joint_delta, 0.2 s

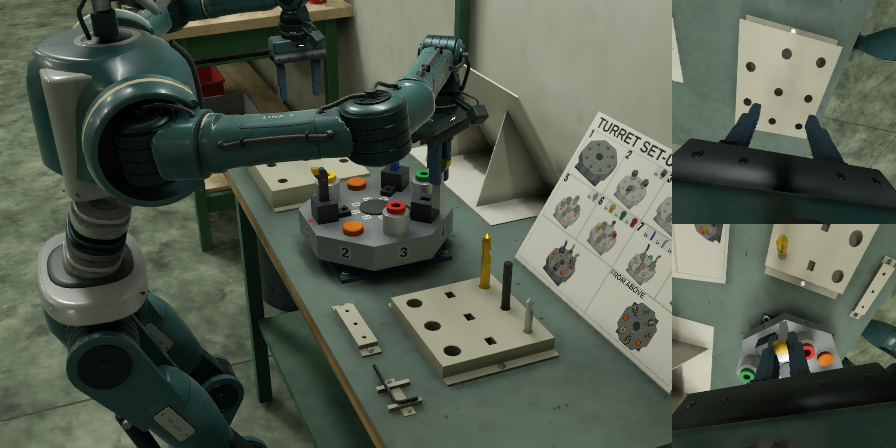R joints 97 32 -93 84 96 -91 111, 523 -153 197, 0 0 -100, -86 -51 1, 13. L joints 93 66 -83 108 94 -99 -48, 425 320 212, 0 0 -100, -100 1 0, 61. Torso joints 409. Base. Camera -49 -1308 798, 28 84 -47, 94 -34 -4

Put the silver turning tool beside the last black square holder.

R497418509445503499441487 L499500500500500501500500 B500500500
